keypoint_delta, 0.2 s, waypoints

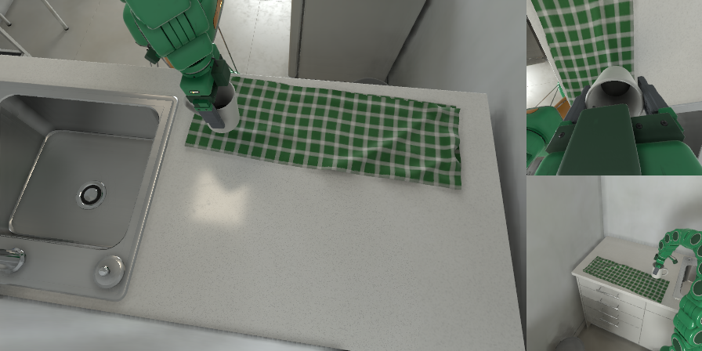R -113 527 360, 16 99 -2, -14 0 -99, 82. Camera 1564, -4 93 35, 100 5 0

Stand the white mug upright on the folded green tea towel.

R554502506499499483504499515
